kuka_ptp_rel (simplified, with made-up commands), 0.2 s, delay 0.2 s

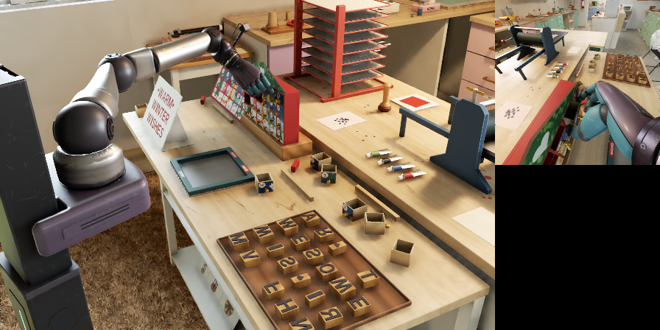R joints -50 90 -93 45 43 78 128, 736 152 214, 57 -17 -80, -28 -96 0, 34, tips 15 13 124, 15 80 125, 7 43 72, -10 41 61, -21 39 56. Torso joints 752. Base. Camera -316 -928 788, 58 65 -49, 74 -67 -3

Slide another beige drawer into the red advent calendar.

PTP_REL {A1 -1.69, A2 0.93, A3 -1.12, A4 2.24, A5 1.22, A6 -0.39, A7 -0.30}
GRIP(31.5)
SET_thumb({thumb_x -0.1, thumb_y 2.9, thumb_z 0.0})
SET_index({index_x 0.0, index_y -2.9, index_z 0.0})
